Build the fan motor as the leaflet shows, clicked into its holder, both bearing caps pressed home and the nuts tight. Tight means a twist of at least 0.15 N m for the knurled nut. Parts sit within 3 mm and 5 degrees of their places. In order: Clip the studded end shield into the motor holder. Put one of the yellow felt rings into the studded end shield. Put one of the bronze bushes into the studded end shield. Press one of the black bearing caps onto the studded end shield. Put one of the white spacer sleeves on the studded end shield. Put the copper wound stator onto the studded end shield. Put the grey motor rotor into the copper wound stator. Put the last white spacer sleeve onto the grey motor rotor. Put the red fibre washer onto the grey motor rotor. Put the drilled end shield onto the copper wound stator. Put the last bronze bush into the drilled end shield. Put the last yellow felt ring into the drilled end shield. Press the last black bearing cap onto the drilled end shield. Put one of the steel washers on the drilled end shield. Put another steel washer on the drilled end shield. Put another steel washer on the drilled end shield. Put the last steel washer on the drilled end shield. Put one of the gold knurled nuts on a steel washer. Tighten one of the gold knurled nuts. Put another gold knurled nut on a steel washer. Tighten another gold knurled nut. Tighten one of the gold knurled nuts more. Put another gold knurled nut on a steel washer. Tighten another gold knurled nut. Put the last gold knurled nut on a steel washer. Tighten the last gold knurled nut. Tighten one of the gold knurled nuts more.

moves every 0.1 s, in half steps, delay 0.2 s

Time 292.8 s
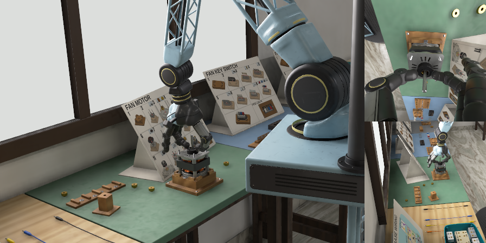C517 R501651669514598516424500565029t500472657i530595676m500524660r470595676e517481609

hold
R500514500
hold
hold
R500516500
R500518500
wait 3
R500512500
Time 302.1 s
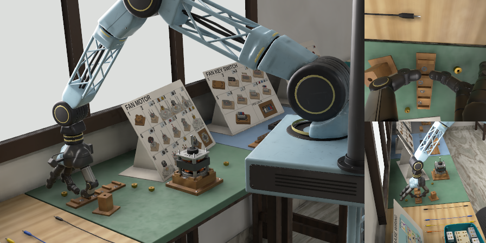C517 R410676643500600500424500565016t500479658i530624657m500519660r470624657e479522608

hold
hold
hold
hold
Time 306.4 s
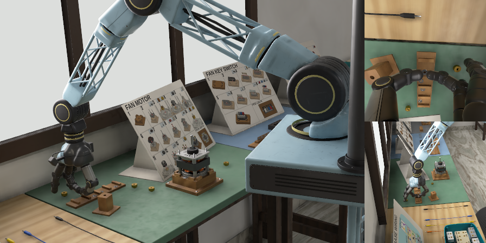C517 R410672643500600500424500565006t500483658i530600673m500513660r470600673e480519607

hold
hold
hold
R509482500500502500500
R518462501
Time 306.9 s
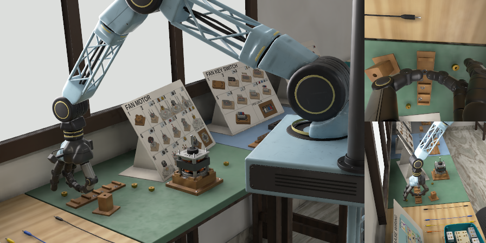C517 R410672643500600500424500565006t500483658i530600673m500513660r470600673e480518607

R528440505500504500500
R536428508500506500500
R549428511500508500500
R563438513499510498500
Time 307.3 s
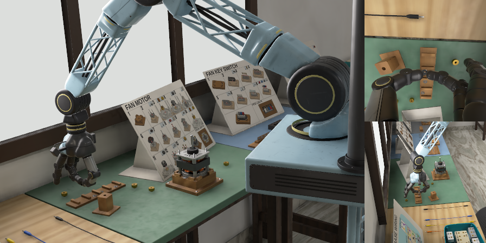C517 R414663643500600500426500567006t500483658i530600673m500513660r470600673e486508605

R573454520499514498500
R580464525499516498500
R582472526499518498500
R584476526499516498500
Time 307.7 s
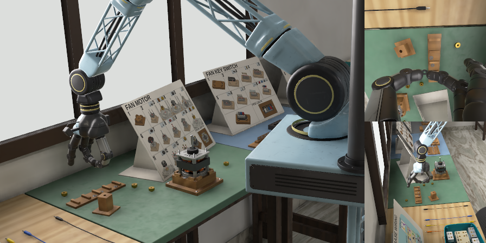C517 R428651647500600500432500573006t500483658i530600673m500513660r470600673e497496605

R585480527500516500500
R585478527500516500500
R585478527499516498500
R585478527499516498500
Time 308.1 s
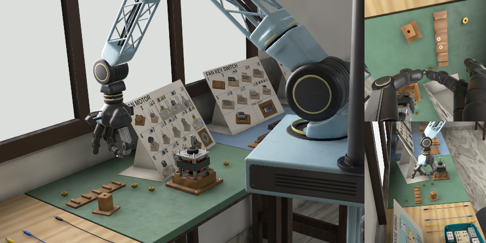C517 R449645653499600500443499582006t500483658i530600673m500513660r470600673e507487606

R583480528499518498500
R582482526499518498500
R583486528499514498500
R585492532500510500500
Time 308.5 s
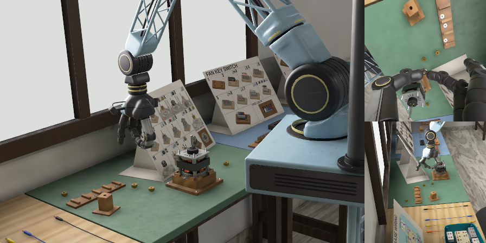C517 R464641658500600500453500588006t500483658i530600673m500513660r470599674e517481607

R585502532500506500500
R579512530499502498500
R557520525
R535524515
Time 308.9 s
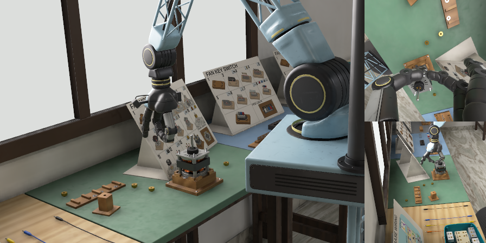C517 R483640665500600500458500591006t500483658i530600673m500513660r470600674e525478611

R514516507
hold
hold
hold
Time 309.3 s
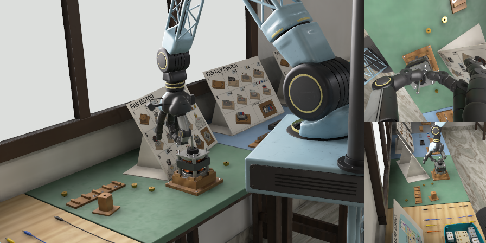C517 R489644668500600500458500591006t500483658i530600673m500513660r470600674e526479614

hold
R500502500500506500500
R501506502500512500500
R501512502500520500500
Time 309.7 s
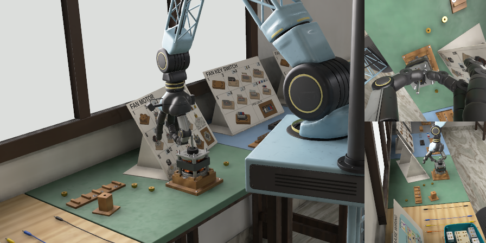C517 R489644668500600500460500592006t500483658i530600673m500513660r470600674e526479614

R501514502500526500500
R503514501500528500500
R503512501500526500500
R501510502500520500500
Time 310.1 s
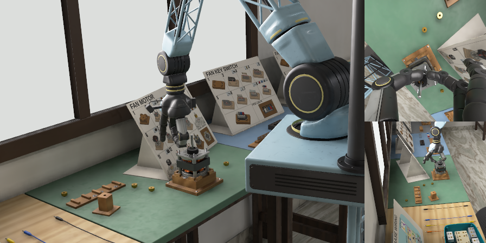C517 R490647668500600500477501597006t500483658i530600673m500513660r470600674e523481614

R498508501500514500500
R500504500500508500500
hold
hold
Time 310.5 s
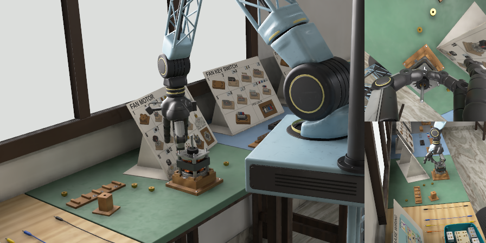C517 R490649668500600499488501599006t500483658i530600673m500513660r470600674e521482615

hold
R500502500
R500504500
R499506498
hold
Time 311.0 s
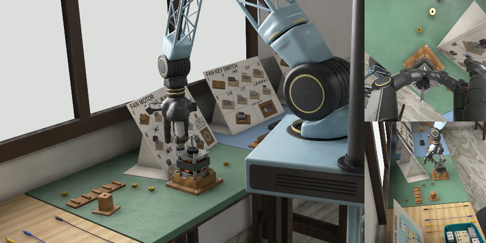C517 R490649668500600499488501599006t500483658i530600673m500513660r470600674e521482615

R499504498
hold
R500502500
hold
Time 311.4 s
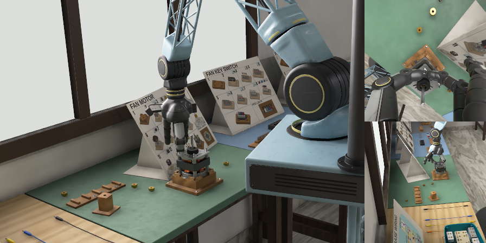C517 R490650668500600499488501599006t500483658i530600673m500513660r470600674e520483615

hold
R498500501
hold
R498502501
hold
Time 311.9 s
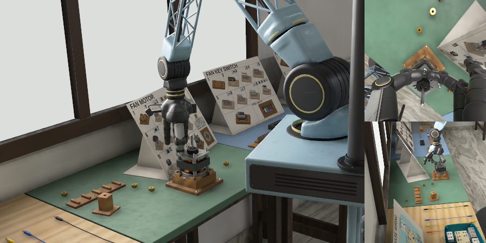C517 R489650668500600499488501599006t500483658i530600673m500513660r470600674e520483615

R498504501
R501504502
R501504502t500503498m500497499
R500504500t500504498m500497499
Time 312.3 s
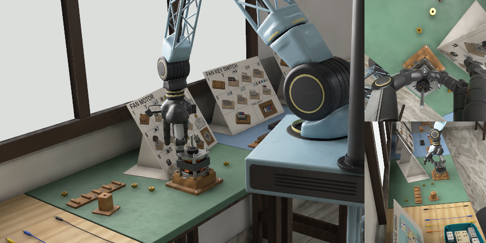C517 R489651668500600499488501599005t500483658i530600673m500511659r470600674e520483616

hold
hold
Rm500497499
hold
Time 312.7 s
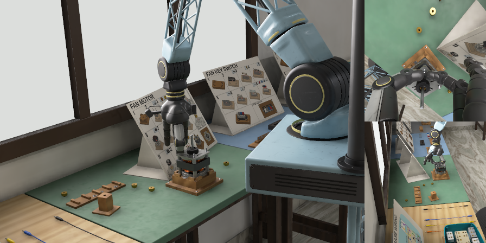C517 R489651668500600499488501599004t500484657i530600673m500511660r470600674e520483616

hold
R500502500
hold
R500504500
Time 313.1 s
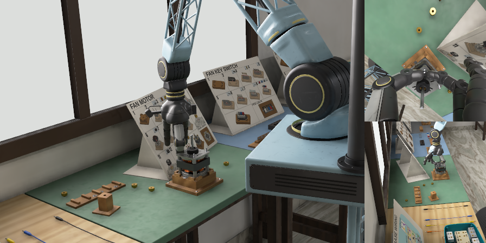C517 R489651668500600499488501599004t500484657i530600673m500511660r470600674e520484616

R500504500
R500504500
R500504500
hold
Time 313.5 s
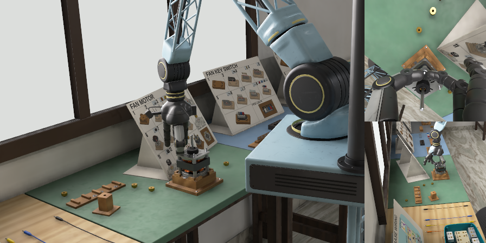C517 R489652668500600499488501599003t500484657i530600673m500511660r470600674e519484616

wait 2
Rt500501499m500498499
Rt500499500m500499500
Rm500501500
Rt500499500
Rt500499500m500502500
Rt500498500m500502500
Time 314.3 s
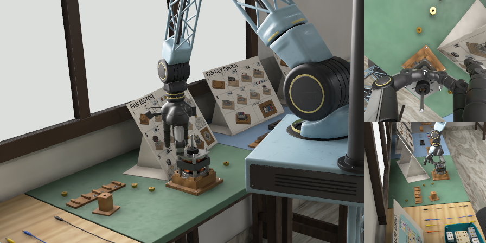C517 R489652668500600499488501599004t500484657i530600673m500511660r470600674e519484616

Rt500495500i500509495m500507500r500509495
Ri500514492r500517490
Ri500515491r500518488
Ri500512492r500514490
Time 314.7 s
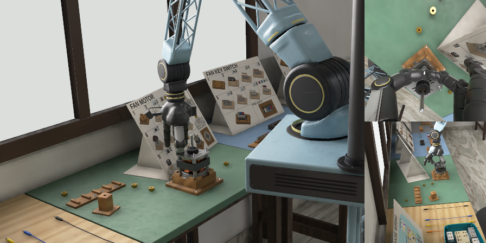C517 R489652668500600499488501599012t500481657i530605671m500516660r470605671e519484616

Ri500511492r500509493
Ri500508494r500506496
R500498500
R500496500r500501499
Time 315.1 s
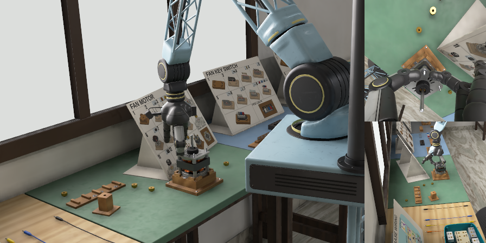C517 R489652668500600499488501599017t500479657i530622660m500519660r470622659e519484616

R500492500i500501499
R500486500r500502498
R500482500r500503497
R500478500i500502498
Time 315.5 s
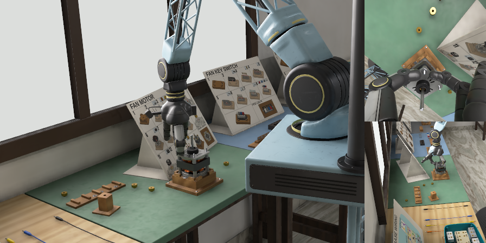C517 R489651668500600499488501599017t500478657i530623658m500519660r470622659e520483615

R499478498
R497478497r500504496
R493482494
R492486493
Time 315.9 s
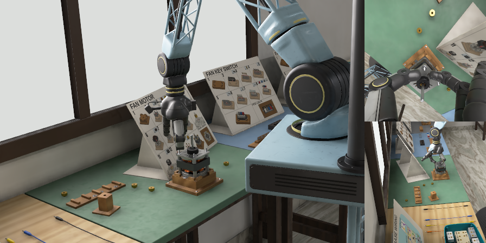C517 R489647668500600500488501599017t500478657i530623659m500519660r470622660e522481613

R493492494
Rr500503497
hold
R500500500
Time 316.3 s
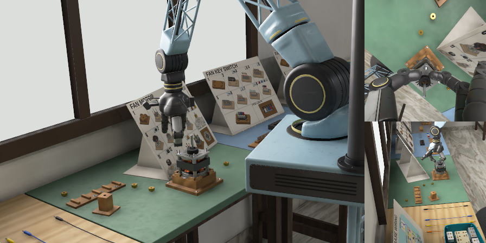C517 R488644667500600499488501599017t500478657i530623659m500519660r470622659e522480611

Rr500505496
R494494492500498500500
R486486478500494500500r500503497
R474474461500486500500
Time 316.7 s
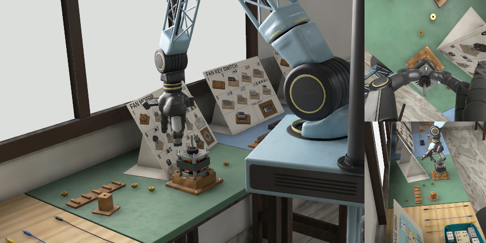C517 R488644667500600499488501599017t500478657i530623659m500519660r470624658e522479610

R462464445500480500500
R448464438500476500500
R435474444500474500500
R426494457500474500500
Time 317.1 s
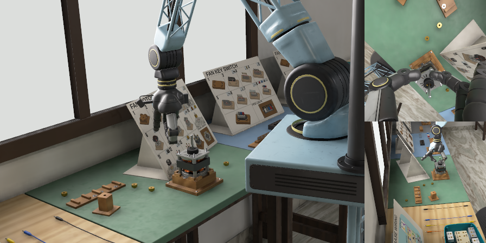C517 R481638657500600500477500597017t500478657i530623659m500519660r470625656e522475602

R420516473500476500500
R417532487500476500500
R419542495500478500500
R423546500500480500500
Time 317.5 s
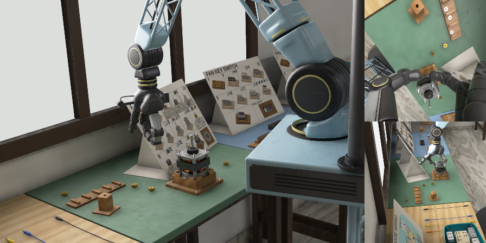C517 R462639649501600500457500590017t500478657i530623659m500519660r470625656e514479600

R423546500499482503500
R422548502499482503500
R423548504501482502500
R422550502501480502500
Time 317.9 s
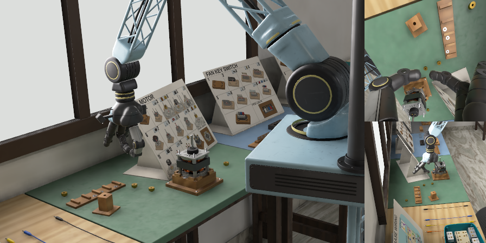C517 R447648649501600499446501584017t500478657i530623659m500519660r470625656e503490605

R423550500501478502500
R427554503501482502500
R431558503501488502500
R444558501501492502500
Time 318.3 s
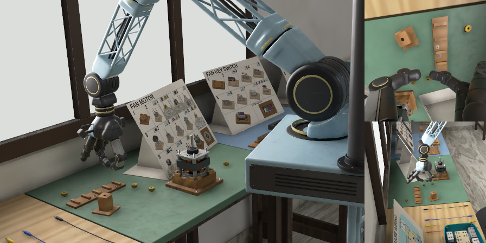C517 R431659649501600499433501574017t500478657i530623659m500519660r470625656e491504608

R461550502
R481532502
R494514501
hold
